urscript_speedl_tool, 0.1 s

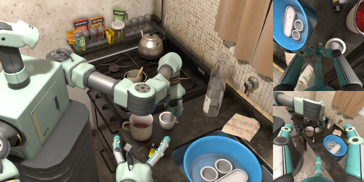R 16 693 500, 22 33 92, 89 31 -32, 142, tips 0 -82 147, 71 41 147, -71 41 147. L 175 952 898, 17 95 -27, -98 18 2, 0, tips 0 6 146, 5 -3 146, -8 -4 147. Camera 1072, 0 67 74, 100 0 0

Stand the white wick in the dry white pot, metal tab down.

speedl(in_tool([0.000, 0.000, 0.000, 0.00, 0.00, 0.00]), a=5) # right
rq_move(0) # right
set_thumb([0.000, 0.000, 0.000]) # right
set_index([0.000, 0.000, 0.000]) # right
set_middle([0.000, 0.000, 0.000]) # right
speedl(in_tool([-0.060, 0.071, -0.014, -0.32, -0.21, 0.38]), a=5) # left
rq_move(254) # left
set_thumb([0.000, 0.000, 0.000]) # left
set_index([0.000, 0.000, 0.000]) # left
set_middle([0.000, 0.000, 0.000]) # left
